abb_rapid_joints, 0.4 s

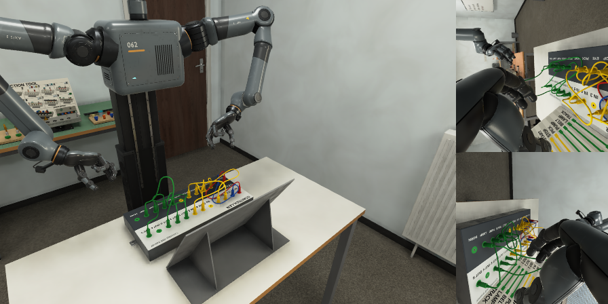R joints -7 110 -75 133 33 34 -69, 249 -279 240, 69 27 -67, -37 93 0, 51, tips 17 13 124, 27 80 125, 6 81 125, -13 40 67. L joints 91 89 -141 126 -146 -24 140, 330 170 277, 65 -35 -67, 48 88 0, 59, tips 17 -9 124, 27 -85 125, 6 -85 125, -13 -40 67. Torso joints 900. Base. Camera 1104 -448 763, -68 57 -46, 63 77 2
T_ROB_R: MoveAbsJ [-7.1,109.6,-75.0,133.0,32.7,33.7,-68.9], vmax, fine, tool0;
T_ROB_R: g_MoveTo 50.7;
T_ROB_R: Set_thumb [16.7,13.3,123.8];
T_ROB_R: Set_index [26.6,80.3,124.7];
T_ROB_R: Set_middle [5.6,80.9,124.6];
T_ROB_R: Set_ring [-13.1,40.3,66.7];
T_ROB_L: MoveAbsJ [90.8,88.8,-140.9,126.4,-146.2,-23.9,140.3], vmax, fine, tool0;
T_ROB_L: g_MoveTo 59.1;
T_ROB_L: Set_thumb [16.8,-9.2,123.8];
T_ROB_L: Set_index [27.0,-84.7,124.7];
T_ROB_L: Set_middle [5.6,-84.9,125.1];
T_ROB_L: Set_ring [-13.1,-40.1,67.3];
Set_torso [899.6];
Set_base [0.0,0.0,0.0];

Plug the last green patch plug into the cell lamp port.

T_ROB_R: MoveAbsJ [-7.1,119.0,-74.8,133.7,32.5,41.9,-64.4], vmax, fine, tool0;
T_ROB_R: g_MoveTo 63.4;
T_ROB_R: Set_thumb [16.7,7.5,123.8];
T_ROB_R: Set_index [26.9,86.3,124.7];
T_ROB_R: Set_middle [5.6,85.6,124.6];
T_ROB_R: Set_ring [-13.1,40.4,67.1];
T_ROB_L: MoveAbsJ [98.5,92.2,-148.0,126.1,-155.9,-27.6,148.6], vmax, fine, tool0;
T_ROB_L: g_MoveTo 82.2;
T_ROB_L: Set_thumb [16.7,4.7,123.8];
T_ROB_L: Set_index [28.3,-97.5,124.7];
T_ROB_L: Set_middle [5.6,-98.6,125.1];
T_ROB_L: Set_ring [-13.1,-40.2,67.4];
Set_torso [897.4];
Set_base [-0.1,0.0,0.0];
